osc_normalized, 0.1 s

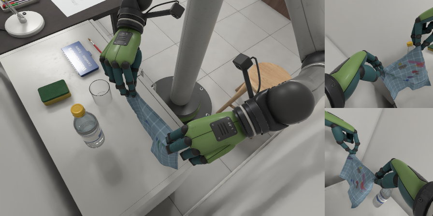R 589 217 259, 29 37 -88, 83 36 43, 0, tips 15 39 125, 24 48 125, 7 48 126, -10 43 56, -22 42 51. L 605 383 262, 33 -32 -89, -87 25 -42, 0, tips 16 -45 121, 23 -54 124, 6 -54 124, -10 -43 56, -22 -42 51. Camera 749 451 684, -38 -31 -87, -71 70 6

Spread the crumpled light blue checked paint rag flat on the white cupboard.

[0.088, -0.017, -0.010, 0.011, -0.031, -0.001, 1.00, 0.000, 0.000, 0.000, 0.000, 0.000, 0.000, 0.000, 0.000, 0.000, 0.000, 0.000, 0.000, 0.000, 0.000, 0.000, 0.092, -0.005, -0.011, -0.012, -0.041, -0.002, 1.00, 0.000, 0.000, 0.000, 0.000, 0.000, 0.000, 0.000, 0.000, 0.000, 0.000, 0.000, 0.000, 0.000, 0.000, 0.000]
